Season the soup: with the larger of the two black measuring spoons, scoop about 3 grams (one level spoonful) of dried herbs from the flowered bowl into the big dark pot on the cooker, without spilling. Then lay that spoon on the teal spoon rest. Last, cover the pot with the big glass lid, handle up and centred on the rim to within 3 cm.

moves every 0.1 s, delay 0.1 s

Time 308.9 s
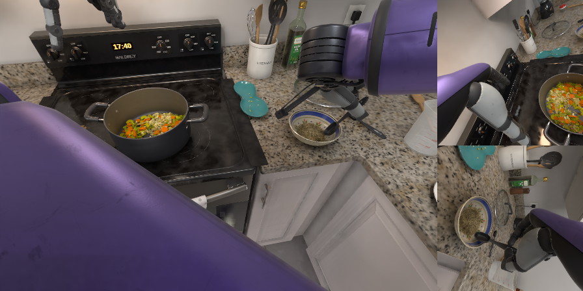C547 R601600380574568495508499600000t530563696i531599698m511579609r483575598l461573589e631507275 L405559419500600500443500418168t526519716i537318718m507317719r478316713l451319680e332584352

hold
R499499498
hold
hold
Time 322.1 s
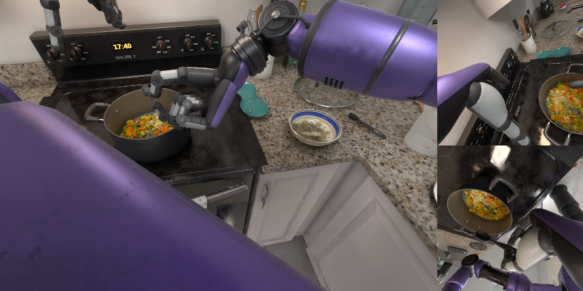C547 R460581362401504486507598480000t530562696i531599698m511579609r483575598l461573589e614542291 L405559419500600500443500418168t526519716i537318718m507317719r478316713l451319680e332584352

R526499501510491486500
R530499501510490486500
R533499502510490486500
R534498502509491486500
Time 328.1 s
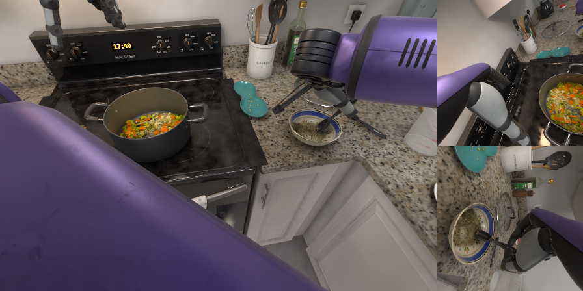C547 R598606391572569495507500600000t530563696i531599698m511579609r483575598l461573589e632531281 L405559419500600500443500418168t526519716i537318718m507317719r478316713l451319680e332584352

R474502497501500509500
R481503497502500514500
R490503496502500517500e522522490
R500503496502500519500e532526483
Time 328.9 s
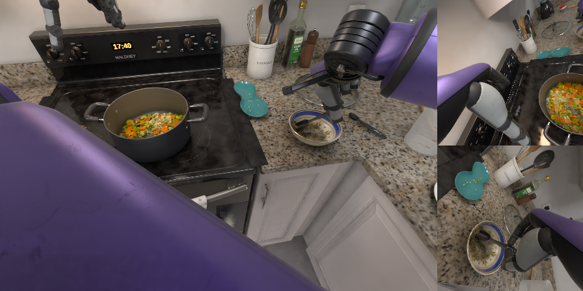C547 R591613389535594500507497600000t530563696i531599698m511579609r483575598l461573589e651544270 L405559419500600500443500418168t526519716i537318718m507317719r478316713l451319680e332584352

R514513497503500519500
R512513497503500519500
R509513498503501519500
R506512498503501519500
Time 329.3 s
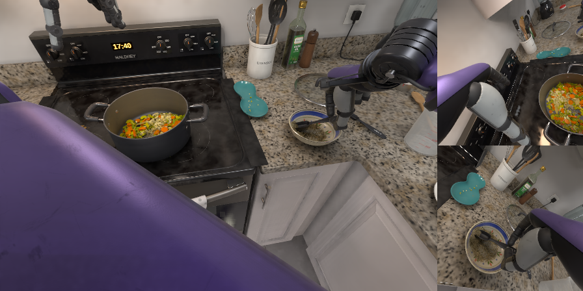C547 R594620389507600504508496600000t530563696i531599698m511579609r483575598l461573589e664556257 L405559419500600500443500418168t526519716i537318718m507317719r478316713l451319680e332584352

R503510498503501518500
R501507498503501517500
R501504499503501515500
R502502499503500514500
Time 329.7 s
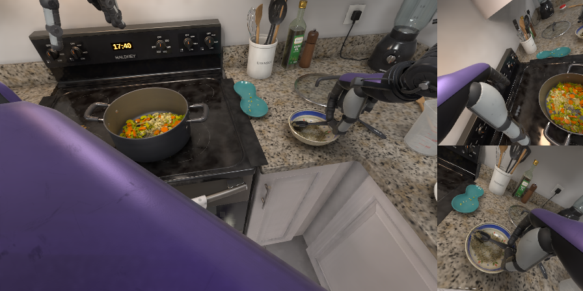C547 R593623389483598507510495599000t530563695i531599698m511579609r483575598l461573589e670567248 L405559419500600500443500418168t526519716i537318718m507317719r478316713l451319680e332584352

R508498497503500515500
R513493497503501515500
R511493497502501510500
hold
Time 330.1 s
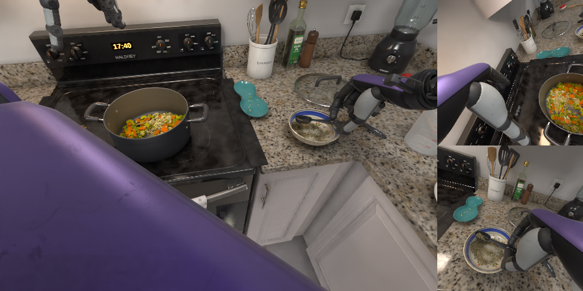C547 R596621389464593510511494599000t530563695i531599698m511579609r483575598l461573589e674574239 L405559419500600500443500418168t526519716i537318718m507317719r478316713l451319680e332584352

hold
R498499500
hold
hold
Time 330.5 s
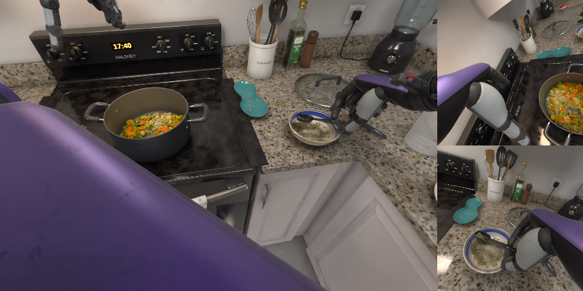C547 R596621389464593510511494599000t530563695i531599698m511579609r483575598l461573589e675574239 L405559419500600500443500418168t526519716i537318718m507317719r478316713l451319680e332584352

hold
R480483498
R461468497500499501500
R450463497e483491528
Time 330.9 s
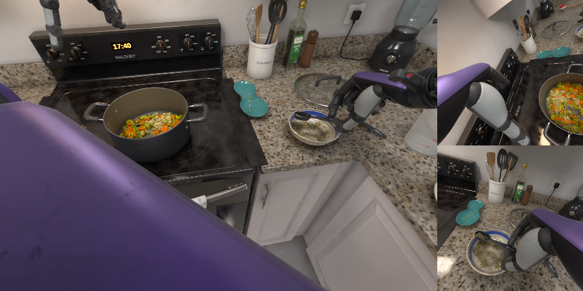C547 R588615389462592510511494599000t530563695i531599698m511579609r483575598l461573589e673572242 L405559419499600500443500418168t526519716i537318718m507317719r478316713l451319680e332584351

R448470497500499499500e481492529
R447478497
R445481498
R443484497
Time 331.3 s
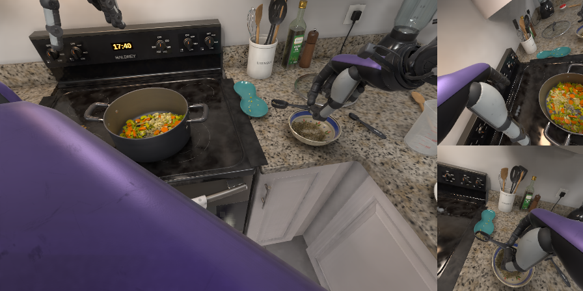C547 R565605388463592510511493599000t530563695i531599698m511579609r483575598l461573589e665567254 L405559419499600500443500418168t526519716i537318718m507317719r478316713l451319680e332584352

R442485497
R443486497500499501500
R443486497
R443487496
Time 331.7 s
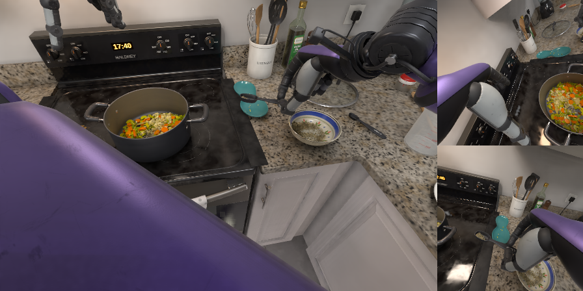C547 R540599387462592510511494599000t530563695i531599698m511579609r483575598l461573589e654562266 L405559419499600500443500418168t526519716i537318718m507317719r478316713l451319680e332584352

R442488495499499501500
R442491493498500501500t500506498i501493497e464499528
R443492492498501501500
R443494491498502502500
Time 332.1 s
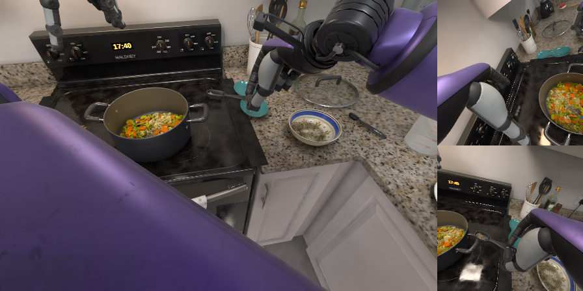C547 R515595384461592507511498599000t530563696i531599698m511579609r483575598l461573589e638558279 L405559419499600500443500418168t526519716i537318718m507317719r478316713l451319680e332584352

R444494490497503502500e468475520
R447495489494504503500e470453517
R451495489491505504500e470444513
R456497488488507506500e468448510 Le498492501
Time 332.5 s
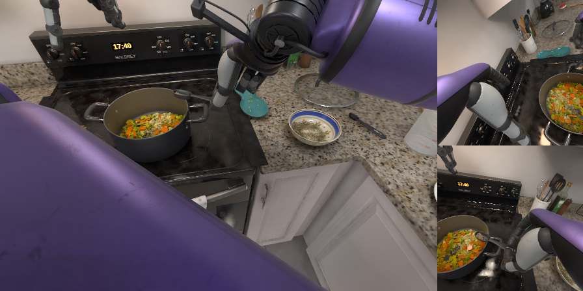C547 R491594379458591499518509598000t530562696i531599698m511579609r483575598l461573589e622539287 L405559419499600500443499418168t526519716i537318718m507317719r478316713l451319680e332584352

R461496488486508507500e470454506
R467496488486509507500e472463504
R472496488486510507500e477480504
R479497489486511508500e485503506
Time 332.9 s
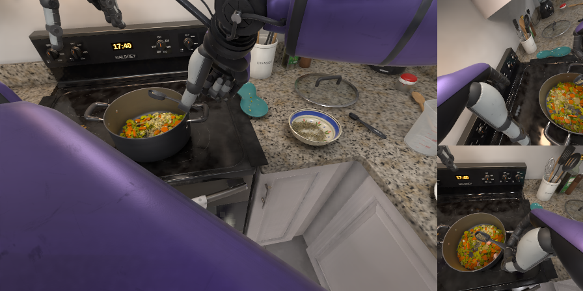C547 R475593373448584486529533590000t530562696i531599698m511579609r483575598l461573589e608521290 L405559419499600500443500418168t526519716i537318718m507317719r478316713l451319680e332584352

R484498489487511508500e493512505
R486499489487511508500e495503502
R487498489487511508500e497501501
R487497490486511508500e498511503
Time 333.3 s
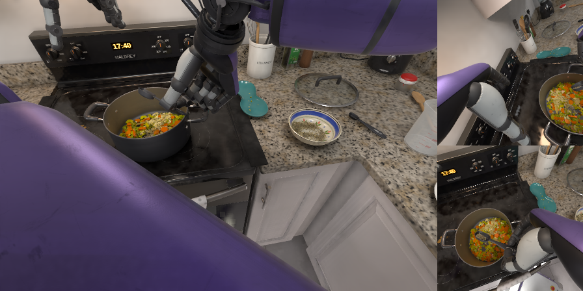C547 R467592368435573480539555574000t530562696i531599698m511579609r483575598l461573589e604520291 L405559419499600500443500418168t526519716i537318718m507317719r478316713l451319680e332584352

R488498491486511508500
R489499491486511509500
R488498490487511509500
R488497491487510509500e503510501
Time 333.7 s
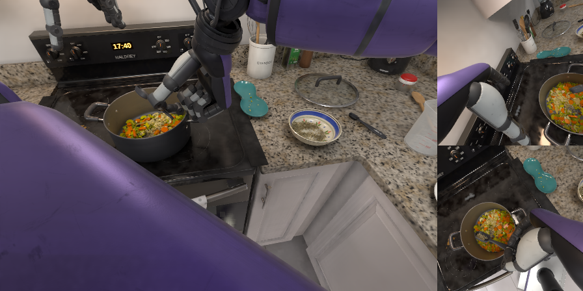C547 R461591364422559479542574552000t530562696i531599698m511579609r483575598l461573589e603526292 L405559419500600500443500418168t526519716i537318718m507317719r478316713l451319680e332584351

R488496492486509510500e502507501
R490496493486509510500
R491496494486509510500
R490496495486508511500
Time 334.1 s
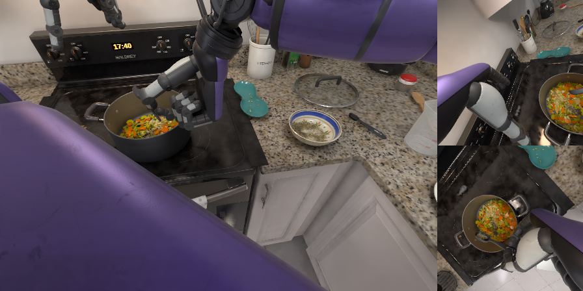C547 R455588361411542482536589528000t530562696i531599698m511579609r483575598l461573589e605529292 L405559419500600500443500418168t526519716i537318718m507317719r478316713l451319680e332584352

R490496495487508512500
R490496496487507512500e509532501
R491495496486507512500e509522499
R493495498486506513500e509525499
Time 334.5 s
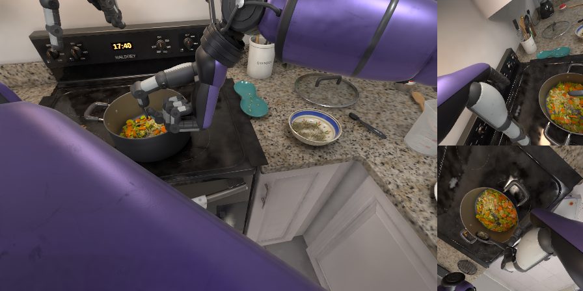C547 R450585360403522487522598503000t530562696i531599698m511579609r483575598l461573589e607537293 L405559419500600500443500418168t526519716i537318718m507317719r478316713l451319680e332584352

R494495499486506513500e508536500
R495497499486506513500
R494496500487505513500
R494495499487505514500e506534498
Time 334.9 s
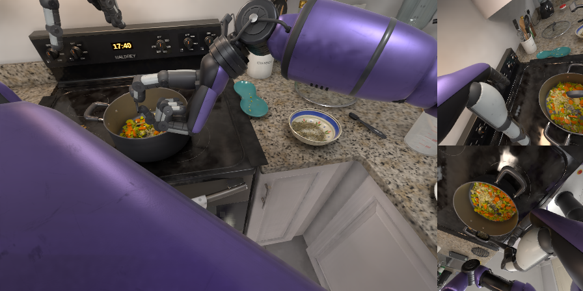C547 R447582360400501494502598481000t530562696i531599698m511579609r483575598l461573589e610550292 L405559419500600500443500418168t526519716i537318718m507317719r478316713l451319680e332584351

R494495499487506514500e508530496
R496496500487506514500e507540495
R497498500487506514500e507547493
R496497500487506514500
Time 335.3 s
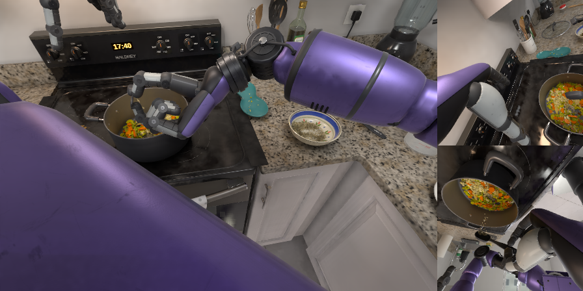C547 R445579362402480506479590461000t530562696i531599698m511579609r483575598l461573589e614562291 L405559419500600500443500418168t526519716i537318718m507317719r478316713l451319680e332584351

R495496499489506513500
R497497499494504508500
R500499499498501503500
hold
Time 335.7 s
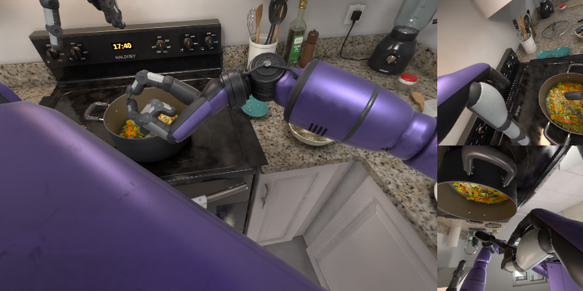C547 R444577363406469516466581453000t530562696i531599698m511579609r483575598l461573589e615573288 L405559419500600500443500418168t526519716i537318718m507317719r478316713l451319680e332584352

hold
hold
hold
hold
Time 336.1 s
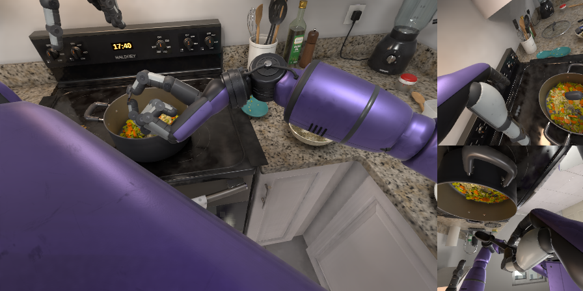C547 R444577363406469515466581453000t530562696i531599698m511579609r483575598l461573589e615573289 L405559419500600500443500418168t526519716i537318718m507317719r478316713l451319680e332584352

hold
R507500499505497495500
R515501500510493489500
R519500501512492487500
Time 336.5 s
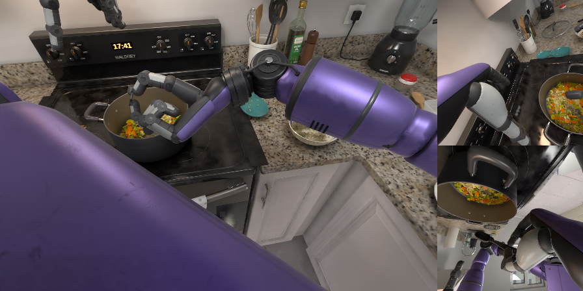C547 R448578362403475508474587458000t530562696i531599698m511579609r483575598l461573589e616568289 L405559419500600500443500418168t526519716i537318718m507317719r478316713l451319680e332584352

R518499501512492487500
R516499500511492487500
R516499501511492486500
R517500500512492486500
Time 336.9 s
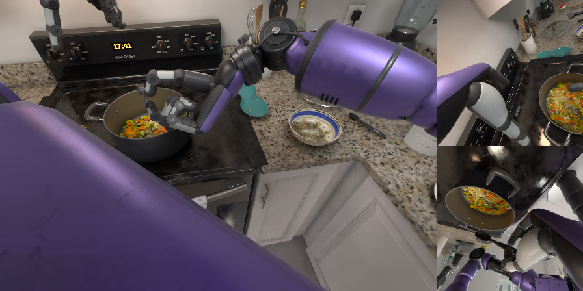C547 R455580362400494493496596472000t530562696i531599698m511579609r483575598l461573589e615553291 L405559419500600500443500418168t526519716i537318718m507317719r478316713l451319680e332584352

R519499501512492487500
R522499502511491487500
R527498504510491486500
R531498505510491486500
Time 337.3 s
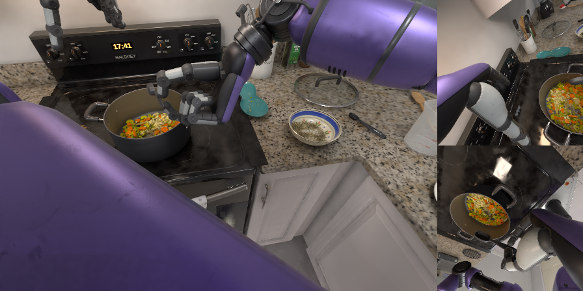C547 R466582363403515480518598490000t530562696i531599698m511579609r483575598l461573589e613539291 L405559419500600500443500418168t526519716i537318718m507317719r478316713l451319680e332584352

R533498506510491486500
R534499506510490487500e492475499
R535499507510490486500e491476499
R535498506509490486500
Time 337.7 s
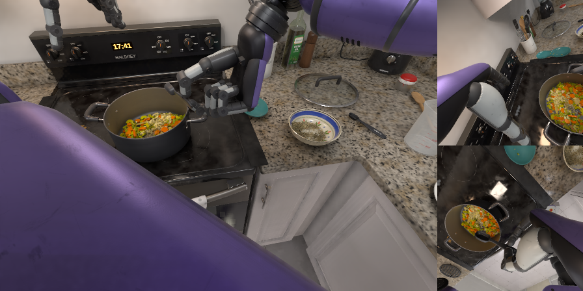C547 R482583365412537470536593508000t530562696i531599698m511579609r483575598l461573589e612526290 L405559419500600500443500418168t526519716i537318718m507317719r478316713l451319680e332584352

R535498506509490486500
R535499506510490486500
R535499507509490486500
R535498507508489486500
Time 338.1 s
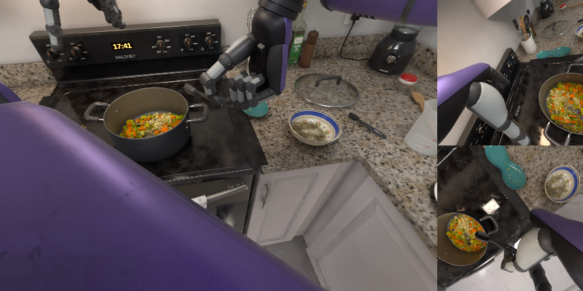C547 R499584369426557464551582527000t530562696i531599698m511579609r483575598l461573589e610517288 L405559419500600500443500418168t526519716i537318718m507317719r478316713l451319680e332584352

R534498508508489486500
R534499509508488486500
R535498509508488487500t500505498
R535498509508488487500
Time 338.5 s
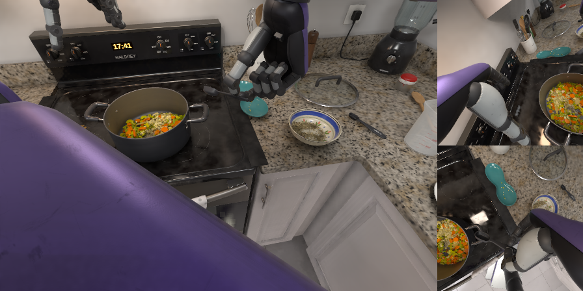C547 R516585373446574460558567546000t530562696i531599698m511579609r483575598l461573589e608510286 L405559419500600500443500418168t526519716i537318718m507317719r478316713l451319680e332584352

R535499509508488486500
R534499508507488486500e497501501
R534499508507488487500e502505501
R534500508507488487500e502502500
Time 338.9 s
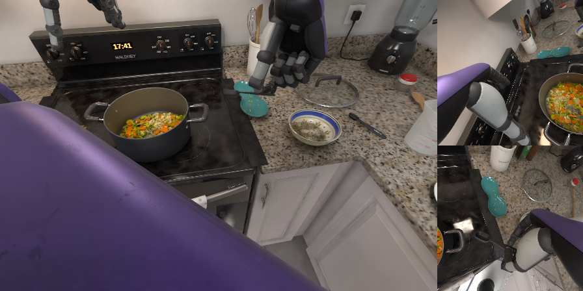C547 R533586377469586460558550564000t530562696i531599698m511579609r483575598l461573589e608506285 L405559419500600500443500418168t526519716i537318718m507317719r478316713l451319680e332584352

R534500508507488487500e505507501
R533499509507487487500e507511502
R533499509506487487500e506508501
R533499509505487487500e506508501
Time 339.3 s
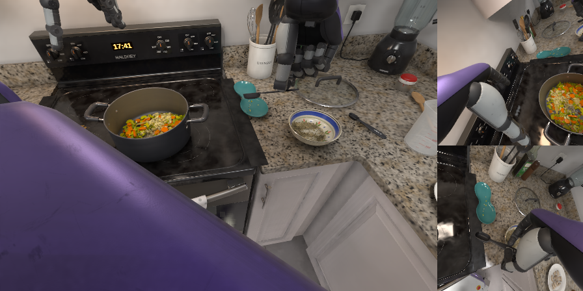C547 R549586382494593465552533579000t530562696i531599698m511579609r483575598l461573589e611505283 L405559419500600500443500418168t526519716i537318718m507317719r478316713l451319680e332584352

R531499509505487487500e508513502
R531499509505487487500e510513501
R532500509505487487500e513516501
R533500509505487487500e516518500
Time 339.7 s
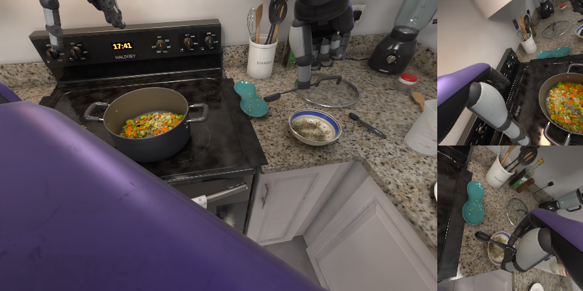C547 R565586388519594473539518590000t530562696i531599698m511579609r483575598l461573589e617507282 L405559419500600500443500418168t526519716i537318718m507317719r478316713l451319680e332584351

R532502508504487487500e515516499
R532504507504488486500e515521501
R531506507503489486500e515523501
R532509507502489485500e514527502
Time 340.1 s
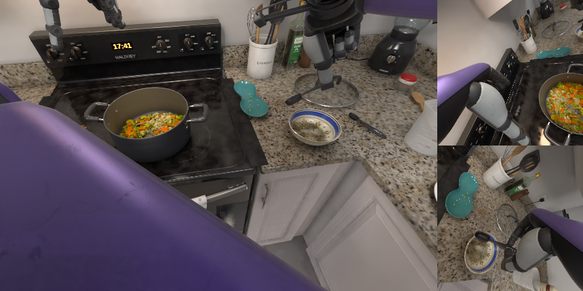C547 R580587393542589484524507597000t530562696i531599698m511579609r483575598l461573589e624512280 L405559419500600500443500418168t526519716i537318718m507317719r478316713l451319680e332584352

R532512507501490484500e514534503
R528517506501492484500e510536505
R525520505501493484500e509536504
R519525503500494485500e502537508
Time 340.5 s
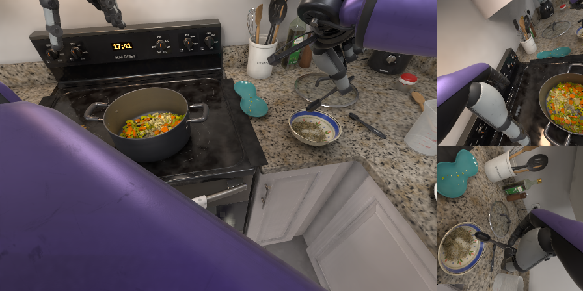C547 R595593397563577492511501599000t530562696i531599698m511579609r483575598l461573589e630524281 L405559419500600500443500418168t526519716i537318718m507317719r478316713l451319680e332584352

R513525503500496486500e498535508
R506516501500498491500e497526506
R501506499500499496500
hold
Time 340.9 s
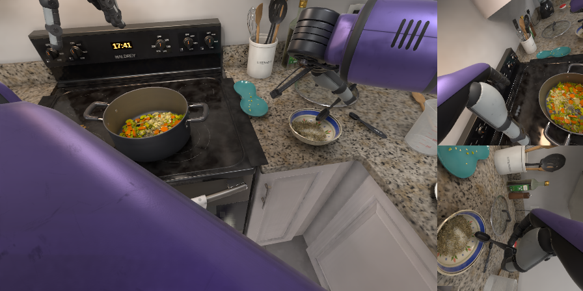C547 R600599398574568495507499600000t530562696i531599698m511579609r483575598l461573589e629531282 L405559419500600500443500418168t526519716i537318718m507317719r478316713l451319680e332584351

hold
hold
hold
R499500499
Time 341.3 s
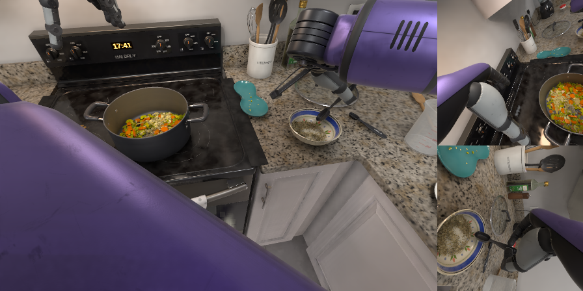C547 R600599398573568495507500600000t530562696i531599698m511579609r483575598l461573589e629531282 L405559419500600500443500418168t526519716i537318718m507317719r478316713l451319680e332584351

R499500498
hold
R500500499
hold
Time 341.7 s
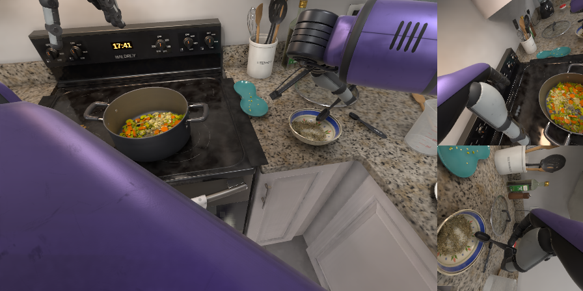C547 R600600398573568495507500600000t530562696i531599698m511579609r483575598l461573589e629531283 L405558419500600500443500418168t526519716i537318718m507317719r478316713l451319680e332584352

hold
R497509499
R495518498
R490517494
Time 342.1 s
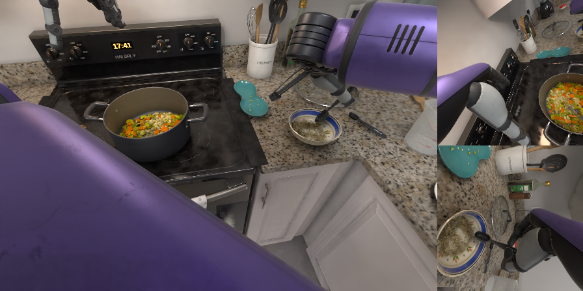C547 R599604398573568495507500600000t530562696i531599698m511579609r483575598l461573589e629533283 L405558419500600500443500418168t526519716i537318718m507317719r478316713l451319680e332584352

R484507490
R477500487
R475499487e490508507
R477500488499500502500e493512505
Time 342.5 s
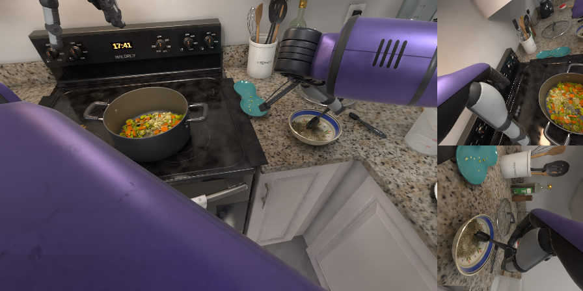C547 R590606394573568496506498600000t529562696i531598698m511579609r483575598l461573589e626534285 L405558419500600500443500418168t526519716i537318718m507317719r478316713l451319680e332583352

R481500488499500503500
R496492491499501501500
R513485494498501498500
R531488489
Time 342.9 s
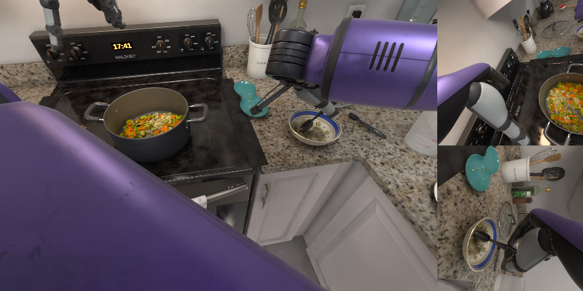C547 R589603390573568496506499600000t529562696i531598698m511579609r483575598l461573589e627533284 L405559419500600500443500418168t526519716i537318718m507317719r478316713l451319680e332584352

R541497481e536504480
R533505483
R517509491
R497508499499501499500
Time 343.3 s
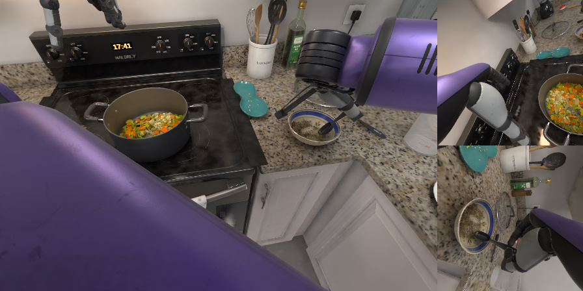C547 R601605385572569497506499600000t529562696i531598698m511579609r483575598l461573589e639534277 L405559419500600500443500418168t526519716i537318718m507317719r478316713l451319680e331584352

R485505503
R477502504499501501500
R474500505500501504500
R475501505502500509500
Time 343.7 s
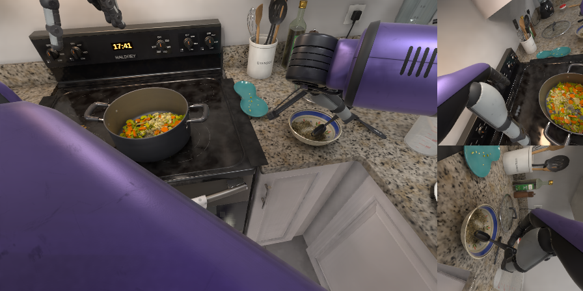C547 R593607386571570495507500600000t529562696i531598698m511579609r483575598l461573589e633535281 L405559419500600500443500418168t526519716i537318718m507317719r478316713l451319680e332584352

R480503504503499514500e509519497
R492503501503499517500e521524490
R502503500503500518500
R508507498503500519500
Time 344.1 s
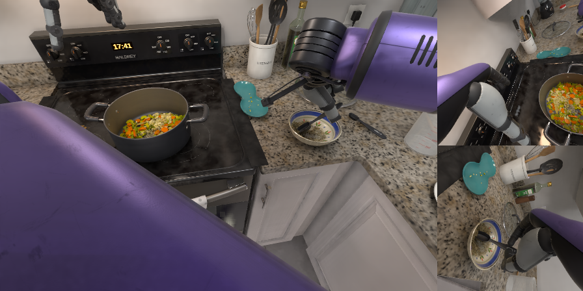C547 R587609388554584497507499600000t529562696i531598698m511579609r483575598l461573589e639541278 L405559419500600500443500418168t526519716i537318718m507317719r478316713l451319680e332584352

R512510497504500519500
R514512496504500520500
R515513496503500519500
R513513497503500519500
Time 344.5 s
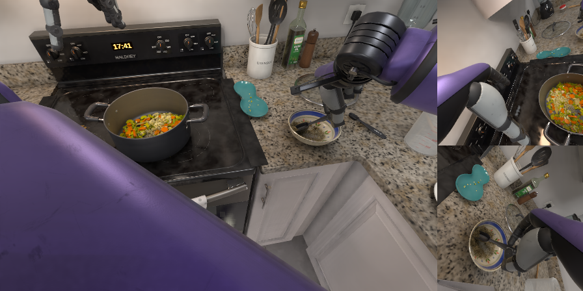C547 R591615388528596501508497600000t529562696i531598698m511579609r483575598l461573589e655551266 L405559419500600500443500418168t526519716i537318718m507317719r478316713l451319680e332584352

R511513497503500519500
R509513497503501519500
R507512497503501519500e518539474
R503510498503500518500
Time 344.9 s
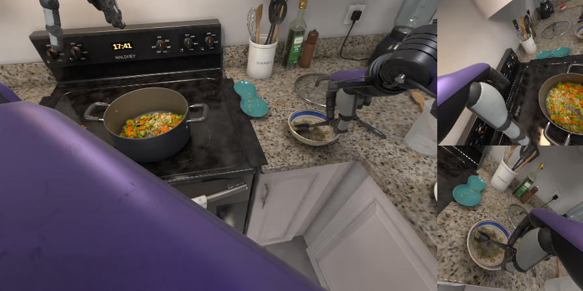C547 R593621387500600504509496600000t529562696i531598698m511579609r483575598l461573589e666564254 L405559419500600500443500418168t526519716i537318718m507317719r478316713l451319680e332584352

R501508498503500516500
R501504499503501515500
R502501499503501514500
R508497501503501515500t502505499i501494497
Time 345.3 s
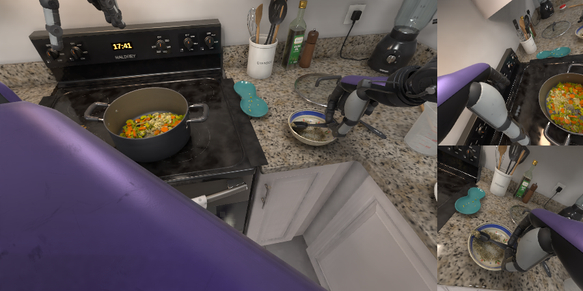C547 R592623387477597507509495599000t529562696i531598698m511579609r483575598l461573589e671574245 L405559419500600500443500418168t526519716i537318718m507317719r478316713l451319680e332584352

R513494503503501515500
R511494502502501510500
hold
hold
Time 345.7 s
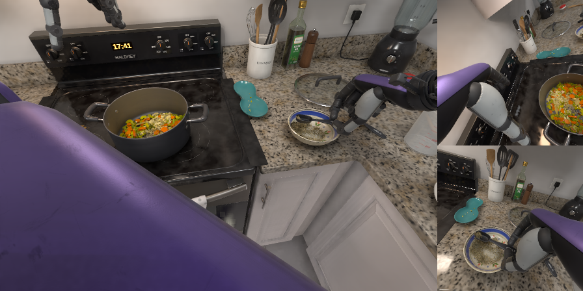C547 R595621389463592509511494599000t530562696i531598698m511579609r483575598l461573589e673579239 L405559419500600500443500418168t526519716i537318718m507317719r478316713l451319680e332584352

hold
hold
hold
R500498498
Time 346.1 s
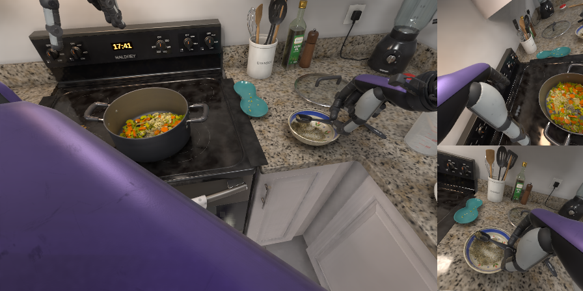C547 R595622389464593510511494599000t530562697i531598698m511579609r483575598l461573589e673579239 L405559419500600500443500418168t526519716i537318718m507317719r478316713l451319680e332584352

hold
R500498499t501506497
hold
hold
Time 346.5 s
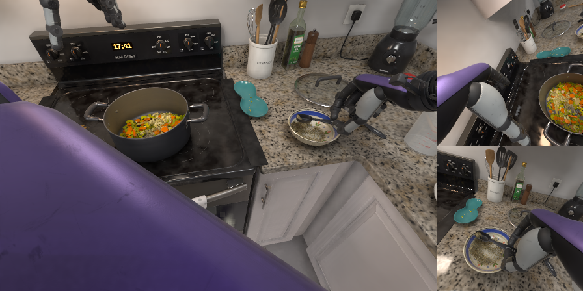C547 R595621389464593510511494599000t530562696i531598698m511579609r483575598l461573589e673579239 L405559419500600500443500418168t526519716i537318718m507317719r478316713l451319680e332584352

hold
R481483498
R462468497500499501500
R450464497
